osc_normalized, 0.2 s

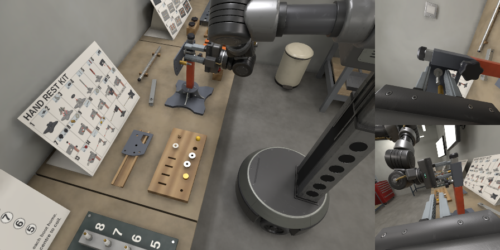R 538 -11 225, 1 100 0, 100 -1 0, 10. L 609 126 269, 100 0 0, 0 0 -100, 34. Base. Camera 364 856 771, 20 -61 -77, -95 -33 1

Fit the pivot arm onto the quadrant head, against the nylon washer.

[0.000, 0.000, 0.000, 0.000, 0.000, 0.000, 0.82, -0.148, 0.002, 0.000, 0.000, 0.000, 0.000, 0.38, 0.000, 0.000, 0.000]
